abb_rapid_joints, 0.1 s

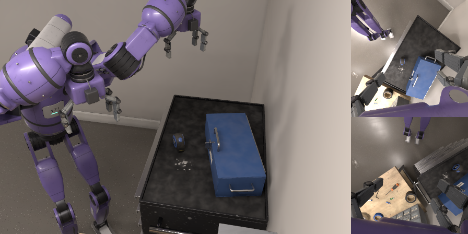R joints 133 46 -59 87 -65 114 -100, 494 26 1321, -2 0 -100, 0 100 0, 128. L joints 140 26 70 98 55 115 71, 337 476 1352, -2 0 -100, 0 100 0, 128. Torso joints 457. Camera 1259 -191 1955, -64 44 -63, 56 83 0
T_ROB_R: MoveAbsJ [133.4,46.4,-59.5,87.0,-64.8,114.5,-100.4], vmax, fine, tool0;
T_ROB_R: g_MoveTo 127.9;
T_ROB_L: MoveAbsJ [140.2,25.8,70.3,98.0,55.1,114.5,71.1], vmax, fine, tool0;
T_ROB_L: g_MoveTo 128.0;
Set_torso [457.3];

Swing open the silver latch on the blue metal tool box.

T_ROB_R: MoveAbsJ [136.8,47.1,-59.2,87.7,-64.0,115.0,-99.1], vmax, fine, tool0;
T_ROB_L: MoveAbsJ [143.3,27.2,68.6,97.6,54.0,115.1,69.8], vmax, fine, tool0;
Set_torso [435.5];
